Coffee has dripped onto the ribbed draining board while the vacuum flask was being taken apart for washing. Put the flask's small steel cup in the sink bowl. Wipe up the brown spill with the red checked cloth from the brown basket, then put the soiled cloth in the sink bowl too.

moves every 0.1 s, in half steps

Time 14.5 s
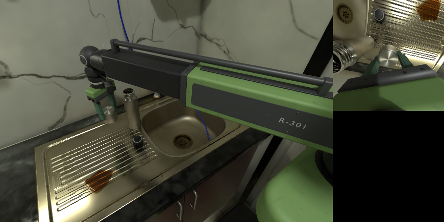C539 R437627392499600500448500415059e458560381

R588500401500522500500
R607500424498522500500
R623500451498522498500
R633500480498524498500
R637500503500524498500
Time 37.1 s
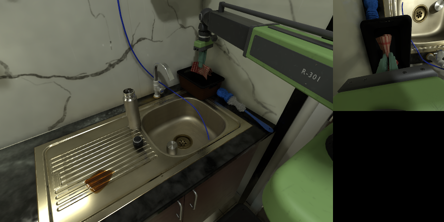C539 R552616486500600500423500436007e558549461

R476500366
R468500360
R460500359498502500500
R452500361498504498500
R445500364
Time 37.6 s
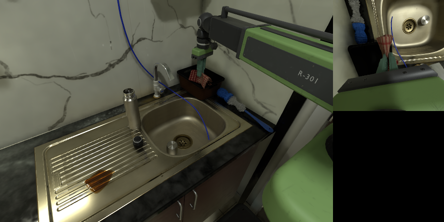C539 R546617461500600501423501437007e553549434

R439500367
R432500371498502500500
R424500374
R417500380498504502500
R414500383
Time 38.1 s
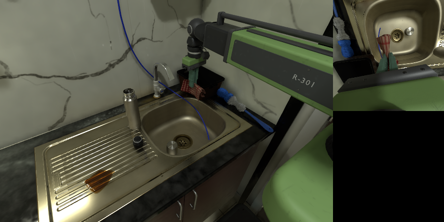C539 R531617432501600501421501439007e542549409

R408500386
R405500388498502500500
R401500391498502500500
R397500394498504500500
R396500396
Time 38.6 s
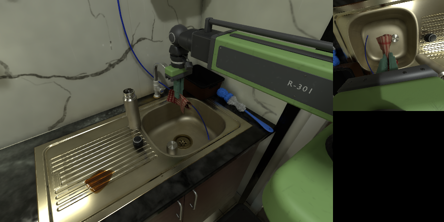C539 R514617411501600500420501440007e527549389

R394500397
R392500399500502502500
R393500401
R391500401498502502500
R391500401498504500500
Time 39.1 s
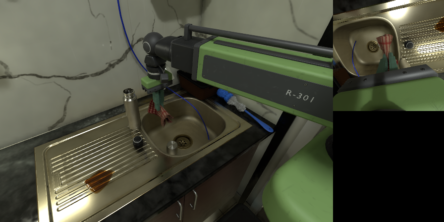C539 R493617390501600501419501441007e509549372

R391500401
R391500401
R390500399498502502500
R392500399
R396500396498504502500
